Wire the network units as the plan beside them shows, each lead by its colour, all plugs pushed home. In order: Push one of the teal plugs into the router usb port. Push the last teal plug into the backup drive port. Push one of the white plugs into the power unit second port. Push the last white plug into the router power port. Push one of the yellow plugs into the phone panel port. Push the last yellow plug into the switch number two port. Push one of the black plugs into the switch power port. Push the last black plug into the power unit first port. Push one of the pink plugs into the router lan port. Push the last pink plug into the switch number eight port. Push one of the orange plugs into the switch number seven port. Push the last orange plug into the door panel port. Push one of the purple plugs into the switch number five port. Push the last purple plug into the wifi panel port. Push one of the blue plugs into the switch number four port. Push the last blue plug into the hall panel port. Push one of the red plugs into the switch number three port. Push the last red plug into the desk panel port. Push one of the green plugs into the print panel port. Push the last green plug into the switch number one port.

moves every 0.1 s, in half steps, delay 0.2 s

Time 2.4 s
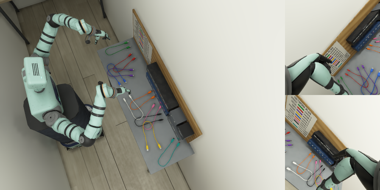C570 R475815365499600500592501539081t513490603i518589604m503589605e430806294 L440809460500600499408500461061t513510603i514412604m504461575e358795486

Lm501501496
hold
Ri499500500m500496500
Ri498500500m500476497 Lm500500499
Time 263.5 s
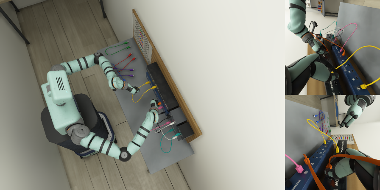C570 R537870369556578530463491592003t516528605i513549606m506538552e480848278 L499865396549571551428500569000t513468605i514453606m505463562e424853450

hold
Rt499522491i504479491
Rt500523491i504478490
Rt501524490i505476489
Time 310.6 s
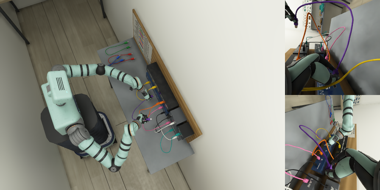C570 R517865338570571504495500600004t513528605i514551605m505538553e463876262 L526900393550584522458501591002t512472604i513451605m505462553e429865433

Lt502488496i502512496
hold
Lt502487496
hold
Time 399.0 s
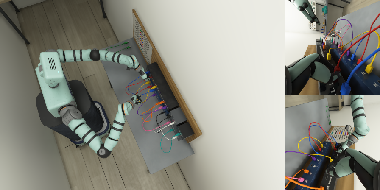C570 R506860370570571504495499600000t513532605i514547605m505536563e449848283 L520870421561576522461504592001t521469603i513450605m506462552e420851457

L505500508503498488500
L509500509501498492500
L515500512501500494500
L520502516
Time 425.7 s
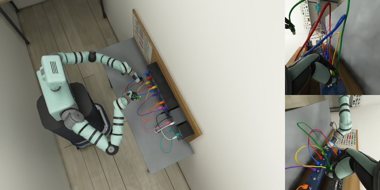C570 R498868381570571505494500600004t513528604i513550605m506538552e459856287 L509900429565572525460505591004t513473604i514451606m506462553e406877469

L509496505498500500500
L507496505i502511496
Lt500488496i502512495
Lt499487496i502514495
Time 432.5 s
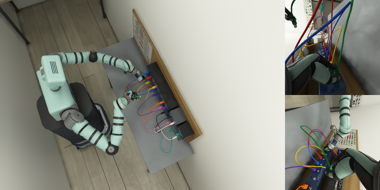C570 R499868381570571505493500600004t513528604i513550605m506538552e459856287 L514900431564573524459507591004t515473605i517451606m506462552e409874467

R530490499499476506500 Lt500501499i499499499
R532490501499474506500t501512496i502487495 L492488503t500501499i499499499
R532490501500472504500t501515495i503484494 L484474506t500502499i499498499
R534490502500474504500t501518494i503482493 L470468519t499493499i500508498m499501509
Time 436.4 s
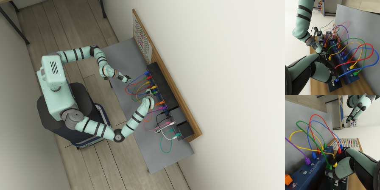C570 R529870390555580525457501590004t514527604i514550605m506538552e469856309 L483861416549571551428500569000t513468604i513453606m505464562e414858470

R506496503
R502496502
Rt500513496i502487496
Rt500516495i502485494 L498498500
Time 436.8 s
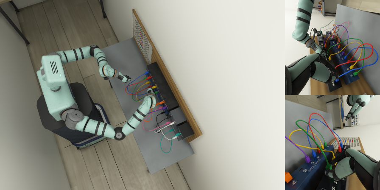C570 R531870390554581524458502591004t514528604i514550605m506538552e470855311 L483861416549571551428500569000t513468604i513453606m505464562e414858470

Rt501518493i503482492
Rt501520492i503480491
Rt501523490i503478489
Rt500521492i499480491
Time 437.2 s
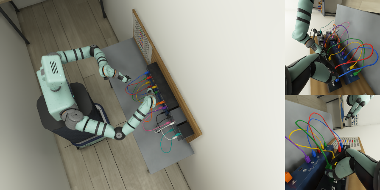C570 R531870390554581523458502591003t515528604i517549605m506538552e470855311 L483862416549571551428500569000t513468604i513453606m505464562e414858470

Rt501523490i502478489
Rt502525489i503476488
Rt502522491i502479490
Rt502525489i503476488
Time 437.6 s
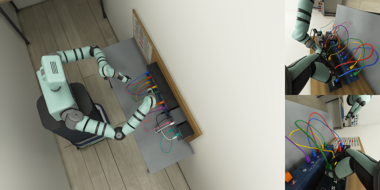C570 R531870390554580524458502591003t514528604i515549605m506538552e470855311 L483862416549571551428500569000t513468604i513453606m505464562e414858470

hold
hold
R502498504t503529485i505472484
R507498505500498500500t503530484i505471483
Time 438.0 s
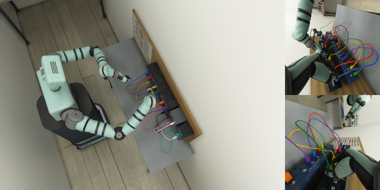C570 R531870390554580524458502591003t514528604i514549605m506538552e470855311 L483862416549571551428500569000t513468604i513453606m505464562e414858470

R511496507500498498500
R513496509t503530485
R515498511502498498500
R521498510
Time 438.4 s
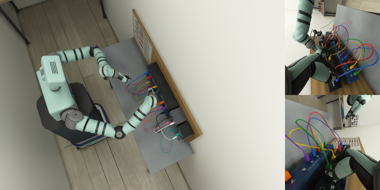C570 R533869391555580524457502590002t516529604i514550605m506538552e471854314 L482861415549571551428500569000t513468604i513453606m505464562e414858470

R521498508
hold
R504498502
R496498496
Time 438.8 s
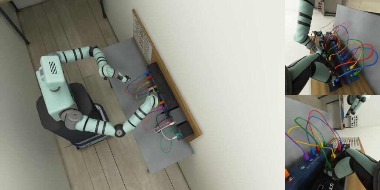C570 R534869392554580525456502590002t519529604i514549605m506538552e471854316 L482861415549571551428500569000t513468604i513453606m505464562e414858470

R493498495
R494496497
hold
hold
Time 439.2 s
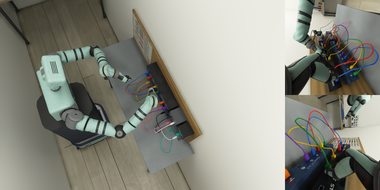C570 R534870391555580525456502590002t516529604i513550605m506538552e471855314 L483862416549571551428500569000t513468604i513453606m505464562e414858470

hold
hold
Rt501522491i504478490 L473494509500506500500
Rt500507498i501493498 L446492520500516500500t500502500i500498500
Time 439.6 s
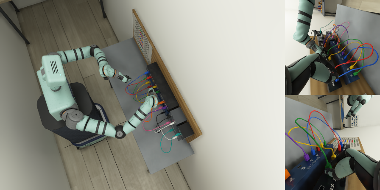C570 R534870391555580525456502590002t516529604i513550605m506538552e471855313 L483862416549571551428500569000t513468604i513453606m505464562e414858470

Rt500499500i500501500 L424488528500524500500t500508500i499492500
R496492500t500498500 L409488534500530500500t500513500i499487500
R490480497t500498500i500501500 L401488536500532500500t500517500i500483500
R477468492t497504499i500495499m500499510 L401488536500530502500t500515500i500485500
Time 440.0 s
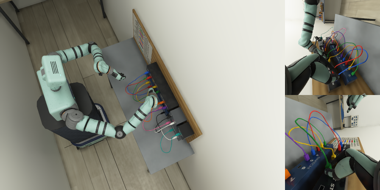C570 R534869391555580525456502590005t516527604i513553606m506538552e471855313 L468860421557570542440500580007t513475605i513447606m505464562e406861482

R454462483t498513496i502487496m500499508 L417490529500526502500
R435462471t499518494i503483493m500500503 L438490520500520502500
R424462464t499498501i500501501m499500503 L467492509
R417466458t499494502i499505502 L488496503
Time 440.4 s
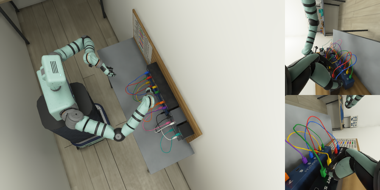C570 R525862387555579525456502590000t514535602i514544603m506536560e469852305 L451858427564570530457500590028t513489605i513432606m505464562e393862495

R413474455t501506498i501493498m500500502
R410480451t499498501i499501501m500500502
R408484449t500504499i500496499m500500501
R408488447500498500500t500508497i501493497m500500499
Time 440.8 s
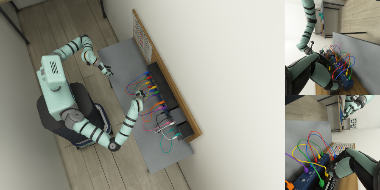C570 R506856378556579525457502590000t513534603i514544604m505536561e461847288 L450858427564571530458500591029t513489605i513432606m505464562e391861496

R415496440506500495500t500502499i500499499m500500499
R423502436509502491500t500487501i499514501m500501500e400446412
R440506444509502487500t500477502i499523502m500500501e404450429
R456506460507500489500t500478501i499522501e433488457
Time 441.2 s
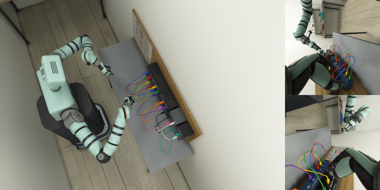C570 R489855365560575527458500591000t513533603i514546604m505536561e443838269 L450858427564571530458500591029t513489605i513432606m505464562e391861496

R478504478503500494500e466508477
hold
R498498500
hold
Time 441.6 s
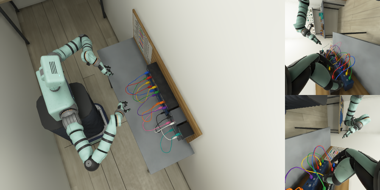C570 R483857359564571530458500591028t513512604i513567605m505536562e434837263 L450858427564571530458500591029t513489605i513432606m505464562e391861496

hold
hold
hold
hold
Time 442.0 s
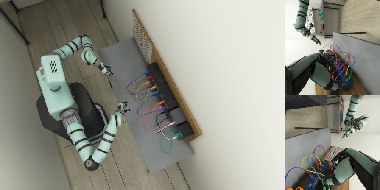C570 R483857359564571530458500591029t513511604i513568605m505536562e434837263 L450858427564571530458500591029t513489605i513432606m505464562e391861496

hold
L500498502
hold
hold
hold
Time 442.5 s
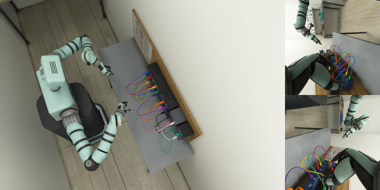C570 R483857359564571530458500591029t513511604i513568605m505536562e434837263 L450858427564571530458500591029t513489605i513432606m505464562e391861496

hold
hold
hold
hold
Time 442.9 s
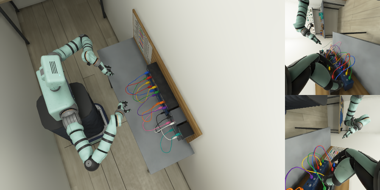C570 R483857359564571530458500591029t513511604i513568605m505536562e434837263 L450858427564571530458500591029t513489605i513432606m505464562e391861496

hold
hold
hold
hold
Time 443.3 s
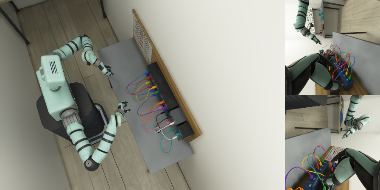C570 R483857359564571530458500591029t513511604i513568605m505536562e434837263 L450858427564571530458500591029t513489605i513432606m505464562e391861496

done
